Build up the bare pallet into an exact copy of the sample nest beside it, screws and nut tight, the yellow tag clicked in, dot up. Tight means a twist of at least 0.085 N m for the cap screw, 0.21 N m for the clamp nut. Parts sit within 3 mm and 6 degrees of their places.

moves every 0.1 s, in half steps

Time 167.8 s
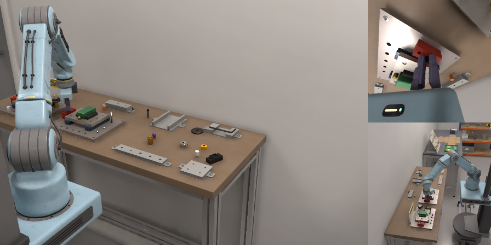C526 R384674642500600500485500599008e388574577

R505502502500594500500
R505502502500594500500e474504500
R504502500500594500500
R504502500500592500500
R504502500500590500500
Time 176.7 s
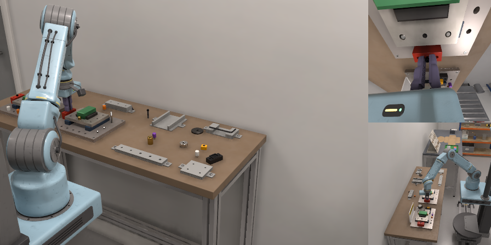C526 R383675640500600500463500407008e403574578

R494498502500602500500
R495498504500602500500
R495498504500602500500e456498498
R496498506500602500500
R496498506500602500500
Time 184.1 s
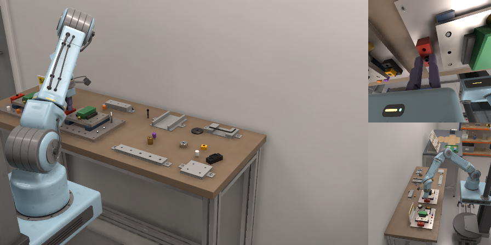C526 R385675640500600500584500445013e416578580

hold
hold
hold
hold
hold
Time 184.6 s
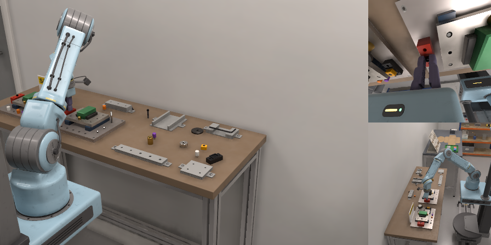C526 R385675641500600500584500445008e415578580

hold
R499500498500506500500
R499500498500530500500
R499502498500558500500
R497502499500582500500
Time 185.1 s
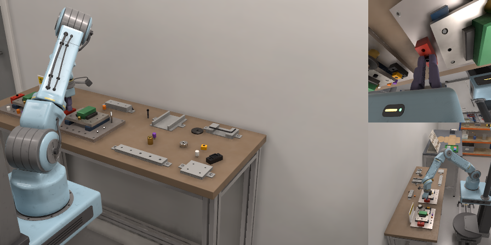C526 R385675640500600500574500433008e414577580

R497502499500598500500
R496500500500600500500
R496500500500602500500
R496500500500604500500
R494500502500604500500
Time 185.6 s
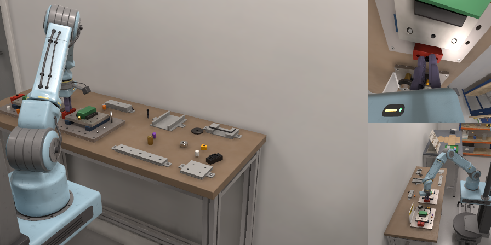C526 R384675640500600500491500400008e405574579

R494500502500602500500
R494500502500600500500
R495500504500602500500
R497500503500602500500
R498500505500602500500
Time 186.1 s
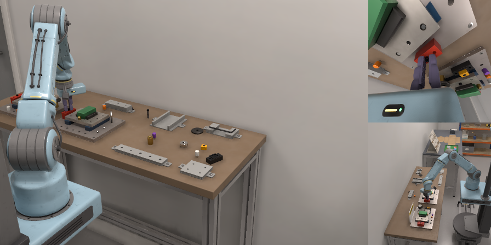C526 R383675641500600500413500451008e395573578

R498500505500602500500
R498500507500600500500
R498500507498602501500
R500500506500602500500
R500500506500604500500
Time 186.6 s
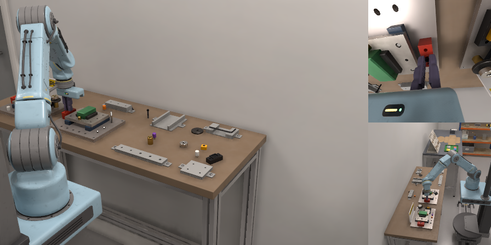C526 R383675642500600500416500553008e386574577

R502500506500602500500
R502500506500602500500
R502500506500602500500
R503500503500604500500
R503500503500602500500
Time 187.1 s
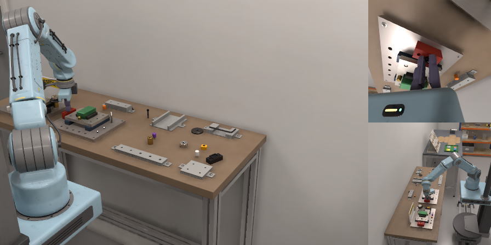C526 R383675642500600500487500599008e376576577

R503500501500602500500
R503500501500602500500
R502500499500602500500
R502500499500604500500
R502500499500602500500
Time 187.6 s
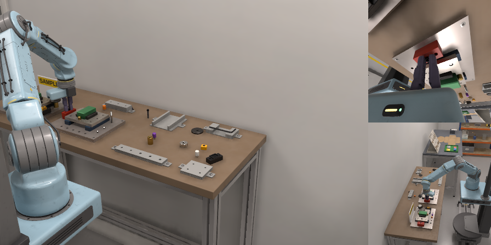C526 R384675642500600500581501559008e365580576

R501500497502602499500
R501500497502602499500
R501500497500590500500
R499500498500574500500
R500498500500542500500
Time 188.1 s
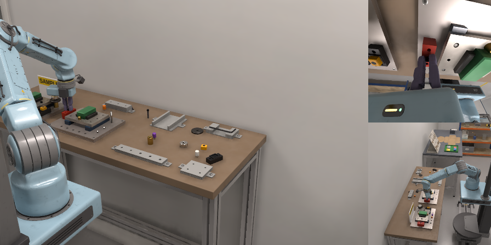C526 R385675641500600500597500477008e355586575

R500498500500514500500
hold
hold
hold
R500498500500500500514
R500498500500500500506
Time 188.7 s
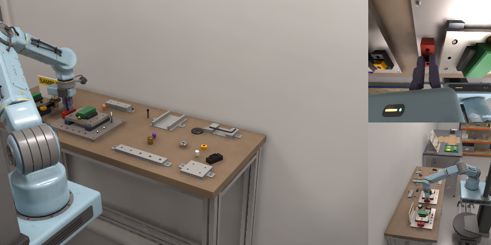C526 R385675641500600500596500470009e354586575

R502498499
R502500499500494500500
R503500501500470500500
R503500503500440500500
R502500506500418500500
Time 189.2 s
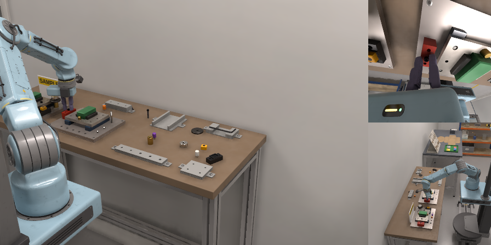C526 R385674641500600500600500501014e357584575

R500500506500404500500
R498500507500398500500
R496500506500398500500
R493500505500398500500
R494498502500398500500
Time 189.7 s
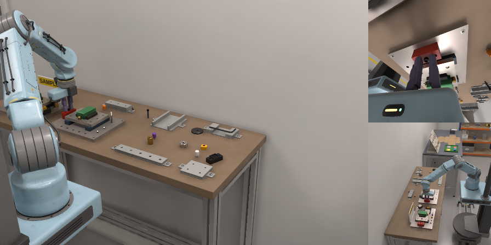C526 R384675643500600500556500583014e368579576

R494498502500398500500
R494498502500398500500
R494500502500398500500
R494500500500398500500
R493500498500396500500
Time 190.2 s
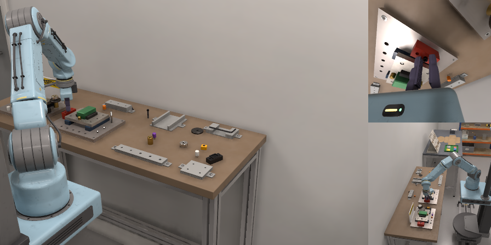C526 R383674643500600500472500596014e378575577

R494500496500396500500
R496500495500398500500
R496500495500398500500
R497500493500398500500
R499500492500400500500
